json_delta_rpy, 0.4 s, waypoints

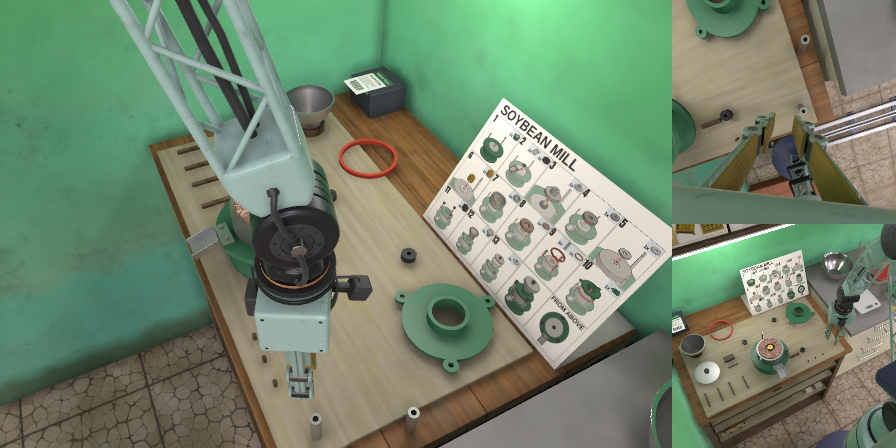R 588 -102 133, 0 2 -100, -48 -88 -2, 36. Base. Camera 463 -462 835, 31 62 -72, 90 -44 0

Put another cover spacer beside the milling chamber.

{"arm": {"position": {"x": -4.8, "y": -43.7, "z": -16.4}, "rotation": {"roll": -1.4, "pitch": -0.3, "yaw": 14.9}}, "base": {"forward": 0.0, "left": 0.1, "turn_left": 0.0}}
